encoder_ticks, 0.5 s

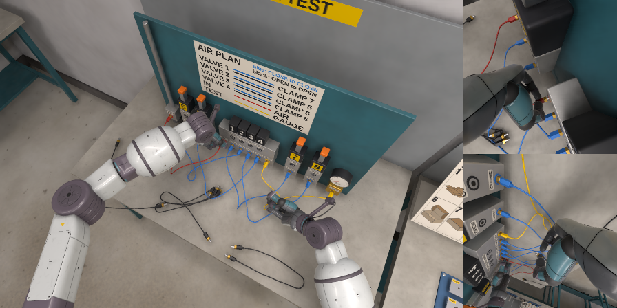R joints 90 38 -58 91 96 -60 140, 832 9 938, 19 98 -4, 0 -4 -100, 8, tips 24 38 133, 26 79 136, 9 54 93. L joints 110 38 -78 66 71 -82 128, 961 281 871, 27 -54 -79, 2 -82 57, 0, tips 23 -45 133, 27 -70 136, 9 -56 79. Torso joints 379. Base. Camera 469 -84 1949, 40 25 -88, 49 -87 -3
3070,2475,1394,3085,3138,1368,3635,8,24,38,133,26,79,136,9,54,93,3299,2476,1160,2802,2860,1112,3508,0,23,-45,133,27,-70,136,9,-56,79,379,0,0,2048

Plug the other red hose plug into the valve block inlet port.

3068,2474,1393,3082,3138,1368,3633,9,23,37,133,27,79,136,9,54,92,3305,2465,1149,2779,2867,1121,3500,0,27,-64,123,32,-49,122,9,-56,79,380,0,0,2048
